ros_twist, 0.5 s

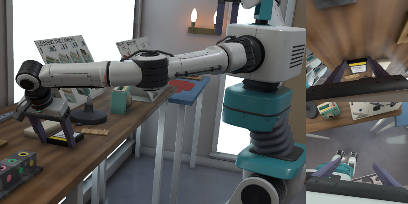R 270 -176 351, 0 0 -100, 0 -100 0, 128. L 455 559 18, 16 -50 -85, 95 31 0, 83. Base. Camera -347 1300 430, 52 -82 -25, -83 -55 8

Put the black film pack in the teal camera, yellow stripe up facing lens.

right_twist: {linear: {x: 0.000, y: 0.000, z: 0.000}, angular: {x: 0.00, y: 0.00, z: 0.00}}
right_gripper: {position: 0.128}
left_twist: {linear: {x: 0.000, y: 0.000, z: 0.032}, angular: {x: 0.00, y: 0.00, z: 0.00}}
left_gripper: {position: 0.074}
cmd_vel: {linear: {x: 0.000, y: 0.000}, angular: {z: 0.000}}
